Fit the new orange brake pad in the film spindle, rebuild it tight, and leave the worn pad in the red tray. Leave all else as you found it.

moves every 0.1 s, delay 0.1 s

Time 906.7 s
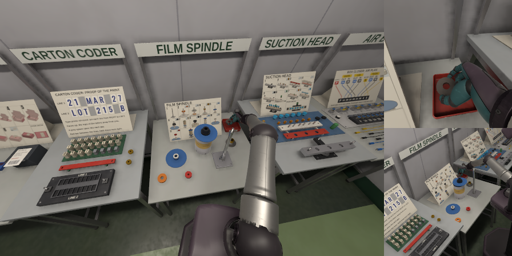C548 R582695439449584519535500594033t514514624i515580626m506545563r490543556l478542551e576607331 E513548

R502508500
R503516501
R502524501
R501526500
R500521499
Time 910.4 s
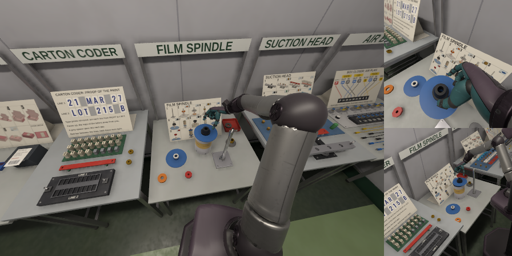C548 R526643383459586469444503583050t515502625i515591626m506543574r490540566l479539559e562553303 E513548

R444512473499481501500
R444516474499482501500
R445520476500482501500
R445522476500482501500
R447525476500482501500
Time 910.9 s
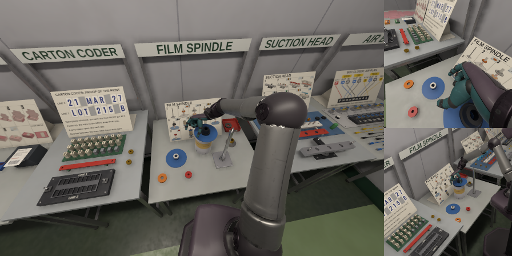C548 R501650371469585458423504563050t515502625i515591626m506543574r490540566l479539559e555555306 E513548

R448526476500482501500
R450529475500481502500e476522522
R451530473500481502500
R452532472500481502500
R455534471500481501500
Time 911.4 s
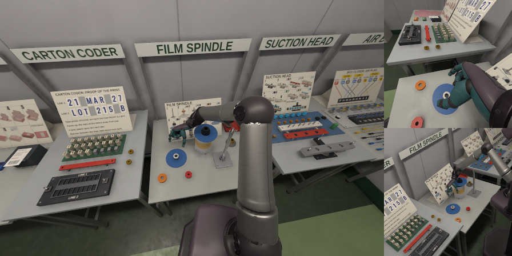C548 R478663360481585450407502538050t515502625i515591626m506543574r490540566l479539559e546563316 E513548

R458537469500481501500
R461539468500481501500
R466541466500483502500
R471543466500485501500
R479544466500489501500
